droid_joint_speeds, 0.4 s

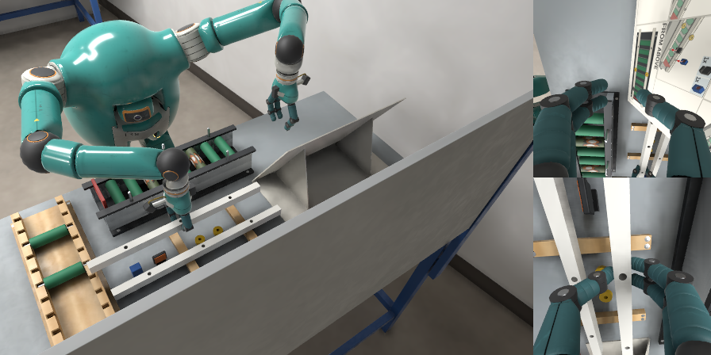R joints 120 44 -79 72 -78 94 55, 582 -80 76, -6 0 -100, -100 1 6, 14, tips 0 -16 145, 12 15 146, -12 15 146. L joints 141 87 -97 100 -66 96 41, 486 307 184, -1 0 -100, 100 0 -1, 35, tips 0 27 145, 12 -26 147, -12 -26 147. Torso joints 388. Base. Camera 1207 -290 984, -52 40 -75, 56 82 5

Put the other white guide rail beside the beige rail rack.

[0.01, -0.13, -0.01, -0.10, -0.02, -0.02, 0.03, 1.00, 0.000, 0.000, 0.000, 0.000, 0.000, 0.000, 0.000, 0.000, 0.000, 0.00, 0.00, 0.00, 0.00, 0.00, 0.00, 0.00, 0.72, 0.000, 0.000, 0.000, 0.000, 0.000, 0.000, 0.000, 0.000, 0.000, 0.000, 0.000, 0.000, 0.000]
